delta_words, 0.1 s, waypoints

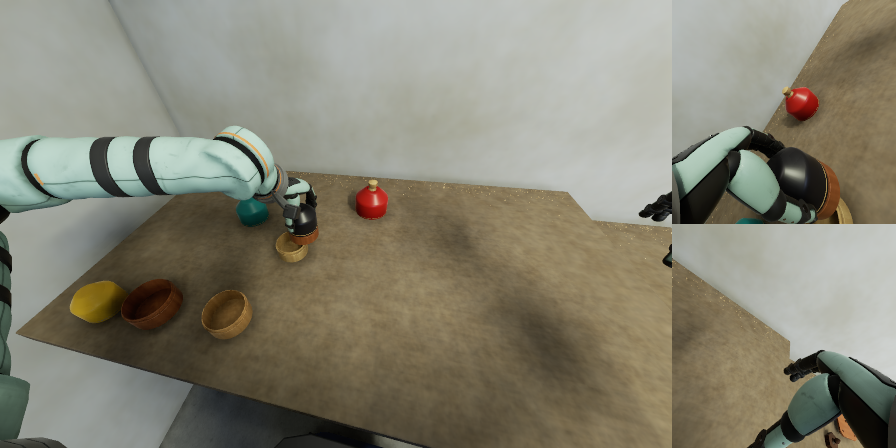R 423 236 204, -1 100 0, 56 0 83, 81, tips 13 -10 103, 18 89 104, 3 89 105. L -87 315 348, -5 100 5, -45 2 -89, 59, tips 13 -4 105, 20 -76 106, 5 -76 105. Base. Head 12 32. Camera 437, -3 70 72, 100 4 0

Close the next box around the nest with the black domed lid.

R right 0 ccw 1t500500500 L left 32 down 8 away 7 ccw 2 close 14t500478499i499510500m500513498 B500500500 E503503
